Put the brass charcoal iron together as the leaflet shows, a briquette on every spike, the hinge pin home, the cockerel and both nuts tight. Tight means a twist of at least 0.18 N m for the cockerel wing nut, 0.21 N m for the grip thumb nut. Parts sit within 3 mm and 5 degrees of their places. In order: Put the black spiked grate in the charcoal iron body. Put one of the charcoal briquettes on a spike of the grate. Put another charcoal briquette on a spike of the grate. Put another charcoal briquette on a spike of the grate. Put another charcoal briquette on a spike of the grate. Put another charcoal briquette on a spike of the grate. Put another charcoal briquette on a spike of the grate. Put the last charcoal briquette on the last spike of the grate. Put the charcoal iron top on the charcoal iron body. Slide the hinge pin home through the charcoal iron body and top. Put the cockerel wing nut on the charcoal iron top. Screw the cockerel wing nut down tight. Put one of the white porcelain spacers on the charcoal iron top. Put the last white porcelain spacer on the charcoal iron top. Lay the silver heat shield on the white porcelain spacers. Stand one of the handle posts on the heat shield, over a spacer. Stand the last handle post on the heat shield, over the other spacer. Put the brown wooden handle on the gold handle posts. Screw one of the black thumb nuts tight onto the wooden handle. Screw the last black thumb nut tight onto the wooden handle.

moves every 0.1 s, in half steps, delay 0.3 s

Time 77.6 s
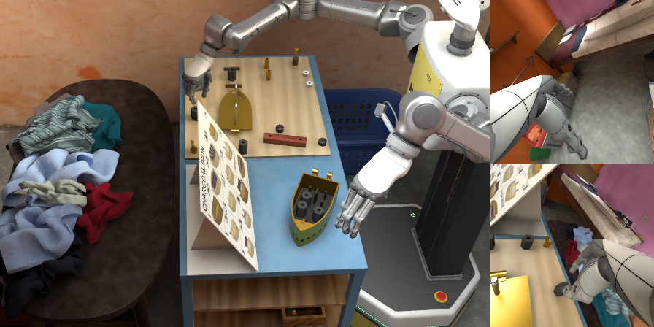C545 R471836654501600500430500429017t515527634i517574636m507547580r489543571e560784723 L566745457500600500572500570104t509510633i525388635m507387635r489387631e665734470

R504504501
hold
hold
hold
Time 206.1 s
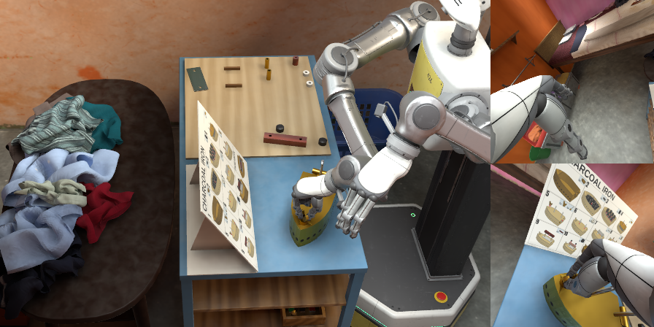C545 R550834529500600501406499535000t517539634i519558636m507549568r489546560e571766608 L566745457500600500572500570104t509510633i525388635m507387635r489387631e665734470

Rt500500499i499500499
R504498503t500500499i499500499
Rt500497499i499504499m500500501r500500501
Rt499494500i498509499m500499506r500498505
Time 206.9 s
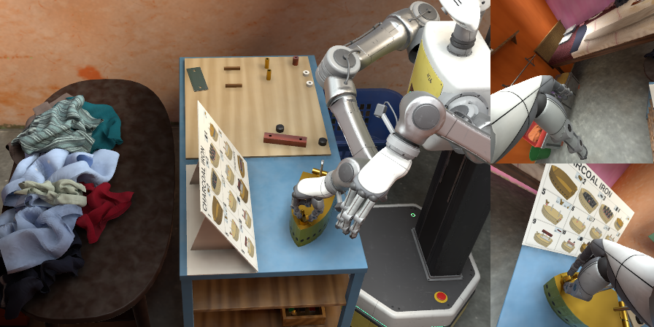C545 R550834529500600501408499540008t516533634i519566635m507548570r489545562e572767606 L566745457500600500572500570104t509510633i525388635m507387635r489387631e665734470

Ri500498501r500499503
Rm500500502
Rm500500502
Rm500500502
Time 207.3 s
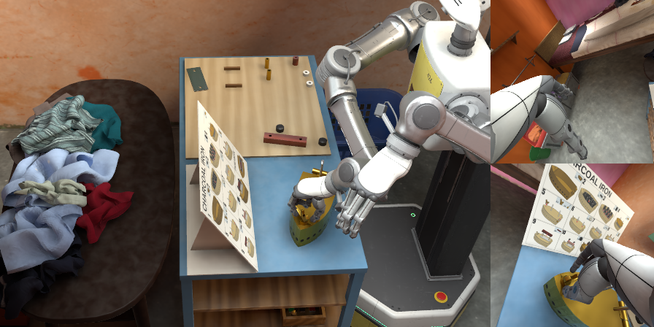C545 R550834529500600501409499540018t515527634i516575635m507548576r489544570e573767606 L566745457500600500572500570104t509510633i525388635m507387635r489387631e665734470

Rm500500502
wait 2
R502484502e507482495
R502470502e505472497 Le496502499
R502454502
R503442505
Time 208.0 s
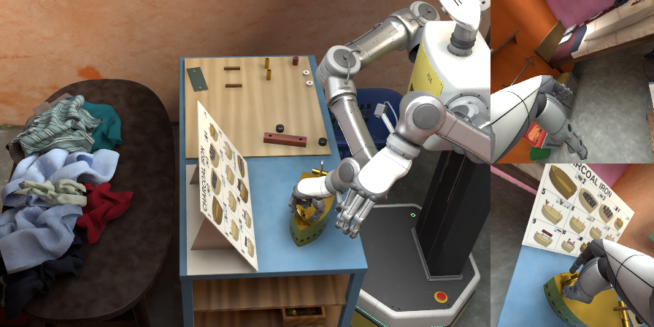C545 R550834529500600501409499540017t515527634i516574636m507547580r489543571e573767606 L566745457500600500572500570104t509510633i525388635m507387635r489387631e665734470

R504432513498496500500e496452509
R502424521498490498500e493426523
R504428540499484496500e479424545
R507442558499478496500
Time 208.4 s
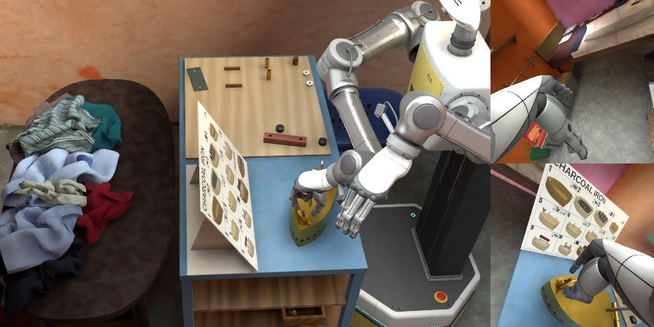C545 R550826529500600501409499540017t515527634i516574636m507547580r489543571e573760607 L566745457500600500572500570104t509510633i525388635m507387635r489387631e665734470

R507466577497470495500
R507486587497464493500
R508498593498460491500
R510500594498460491500
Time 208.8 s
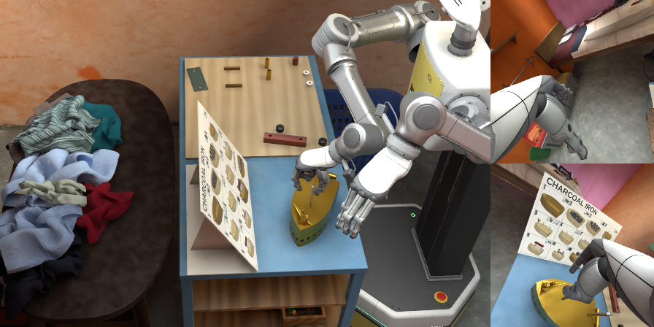C545 R551812536501600500405501530017t515527634i516574636m507547580r489543571e567745617 L567745457500600500572500570104t509510633i525388635m507387635r489387631e665734470

R510500594497460493500
R510500594497462493500
R510500594498462491500e474506621
R510500594498460491500e482510625
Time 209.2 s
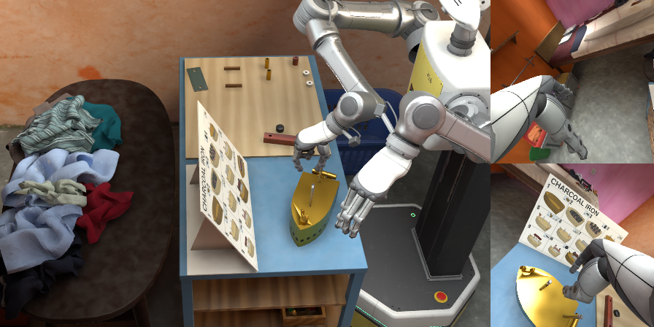C545 R553811554505600498400505503017t515527634i516574636m507547580r489543571e556743641 L566745457500600500572500570104t509510633i525388635m507387635r489387631e665734470

R508500593497460493500e489514628
R508502593495460493500e499516630
R509500591496462491500e507518630
R510500594498462491500
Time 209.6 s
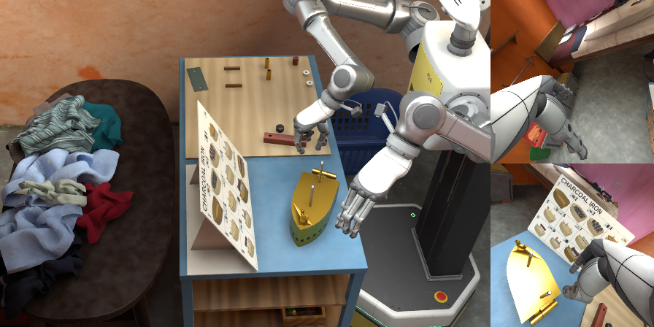C545 R555810573510599498404509475017t515527634i516574636m507547580r489543571e550743667 L566745457500600500572500570104t509510633i525388635m507387635r489387631e665733470

R510500594497460493500
R508500593497460493500
R509500591496460491500
R511500592496460491500
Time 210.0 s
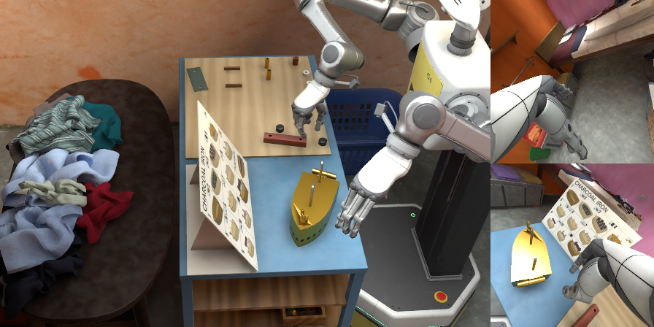C545 R557810592515599498415512449017t515528634i516574636m507547580r489543571e551747694 L566745457500600500572500570104t509510633i525388635m507387635r489387631e665733470

R509500591497460493500e561494604
R508500593497462493500
R508500593495462493500
R509500591495460493500
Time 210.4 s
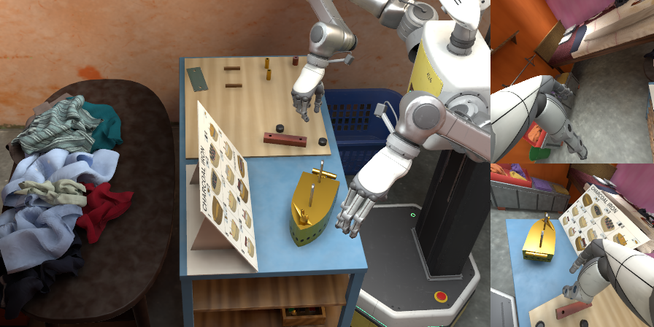C545 R559811611520598501434514426017t515528634i516574636m507547580r489543571e561749719 L566745457500600500572500570104t509510633i525388635m507387635r489387631e665733470

R509498591497460493500
R509500591498460491500
R509500591498460491500
R509500591498460491500
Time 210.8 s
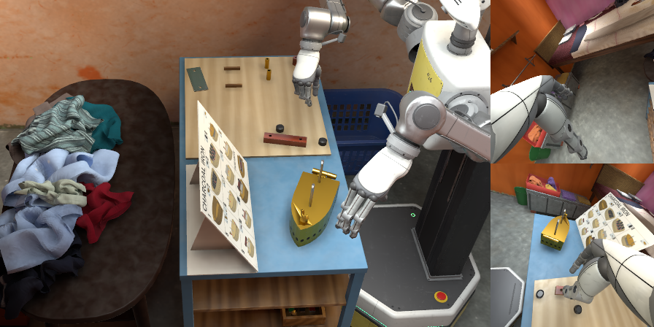C545 R561811630523597504458513410017t515528634i516574636m507547580r489543571e575747738 L566745457500600500572500570104t509510633i525388635m507387635r489387631e665733470

R511498592497460493500
R511498592497460493500
R509500591498460491500
R509502591498460491500
